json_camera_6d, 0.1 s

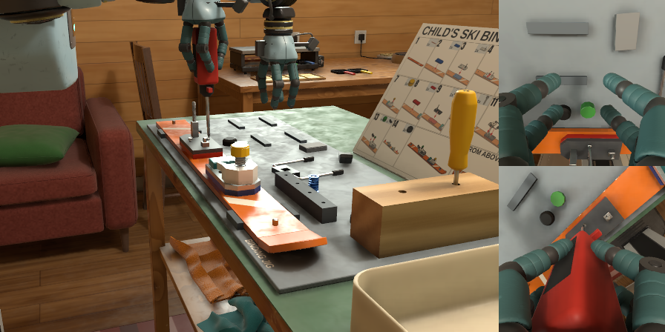R -86 -200 1060, 2 94 33, -40 31 -86, 15, tips 20 -15 128, 19 16 128, -19 17 129, -19 -19 130. L 60 -144 1152, 0 95 30, 34 28 -90, 39, tips 19 28 131, 19 -28 131, -19 -28 131, -19 28 131. Base. Camera 1140, 0 -95 -30
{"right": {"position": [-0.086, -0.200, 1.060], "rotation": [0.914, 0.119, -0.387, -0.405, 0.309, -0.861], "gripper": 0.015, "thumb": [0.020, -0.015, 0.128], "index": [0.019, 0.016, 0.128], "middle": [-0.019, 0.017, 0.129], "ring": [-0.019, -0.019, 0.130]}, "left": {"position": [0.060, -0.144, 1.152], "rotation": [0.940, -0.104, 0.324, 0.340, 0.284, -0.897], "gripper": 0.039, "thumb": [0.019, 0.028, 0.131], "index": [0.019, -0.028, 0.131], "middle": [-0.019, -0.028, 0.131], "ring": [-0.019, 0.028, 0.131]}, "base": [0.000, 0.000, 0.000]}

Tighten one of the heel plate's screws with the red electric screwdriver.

{"right": {"position": [-0.085, -0.195, 1.062], "rotation": [0.914, 0.119, -0.387, -0.405, 0.311, -0.860], "gripper": 0.000, "thumb": [0.018, 0.008, 0.116], "index": [0.019, -0.020, 0.105], "middle": [-0.019, -0.022, 0.103], "ring": [-0.019, 0.022, 0.103]}, "left": {"position": [0.060, -0.143, 1.153], "rotation": [0.940, -0.104, 0.324, 0.340, 0.283, -0.897], "gripper": 0.040, "thumb": [0.019, 0.028, 0.131], "index": [0.019, -0.029, 0.131], "middle": [-0.019, -0.028, 0.131], "ring": [-0.019, 0.028, 0.131]}, "base": [0.000, 0.000, 0.000]}
